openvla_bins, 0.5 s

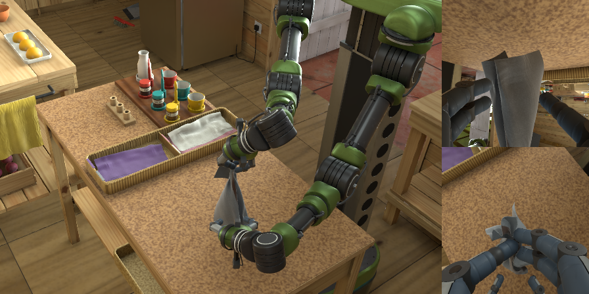R 37 51 1422, -11 41 91, 99 -6 15, 0, tips 0 -6 142, 12 7 144, -12 7 144. L 34 210 1436, -4 -14 99, -100 -7 -5, 54, tips 0 36 146, 12 -35 147, -12 -35 147. Base. Camera 1183, 3 -79 -61

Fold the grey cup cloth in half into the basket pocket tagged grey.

129 121 122 128 128 128 0 128 128 128 128 128 128 128 128 128 128 121 123 128 128 128 111 128 128 128 128 128 128 128 128 128 128 128 128
